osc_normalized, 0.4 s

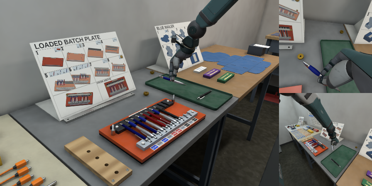R 106 -579 97, 43 13 -89, -56 -74 -38, 0, tips 15 36 125, 16 57 126, 6 45 65. Base. Camera 930 -78 460, -69 -58 -42, -66 75 5

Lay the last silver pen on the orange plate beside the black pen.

[0.385, 0.228, -0.002, 0.278, -0.171, -0.591, 0.99, 0.007, 0.006, 0.002, 0.000, 0.000, 0.000, 0.000, 0.000, 0.000, 0.000, 0.000, 0.000]
